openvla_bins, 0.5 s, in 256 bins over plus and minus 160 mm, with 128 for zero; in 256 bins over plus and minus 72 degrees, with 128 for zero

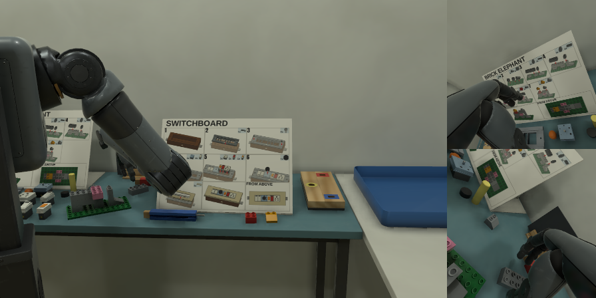R -320 86 1386, 17 93 32, -46 -21 86, 52, tips 17 13 123, 27 82 125, 6 82 125, -13 40 67. L -648 -97 1303, 3 96 27, 38 24 -89, 96, tips 17 13 122, 29 -106 123, 6 -107 125, -18 -107 121. Base. Camera 1286, -3 -96 -27

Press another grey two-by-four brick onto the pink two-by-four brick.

149 129 155 129 126 124 135 128 125 128 128 128 128 128 128 128 128 128 129 128 128 128 128 128 128 255 128 128 128 128 128 128 128 128 128 128 128 128 128 128 128
